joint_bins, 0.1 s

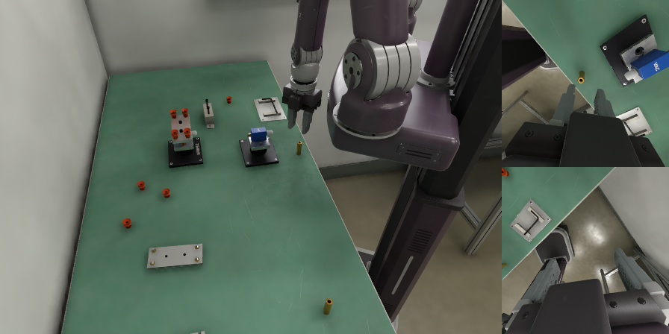R joints 43 21 17 109 0 32 -43, 322 -434 1066, 0 0 -100, 0 -100 0, 94. L joints -53 25 45 105 -3 4 131, 233 -38 922, 0 1 -100, 97 -26 0, 35. Torso joints 827. Base. Camera 74 808 1554, 25 -69 -68, -94 -34 -1

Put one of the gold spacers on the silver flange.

128 128 128 128 128 128 128 255 126 127 139 120 139 125 123 94 128 128 128 128
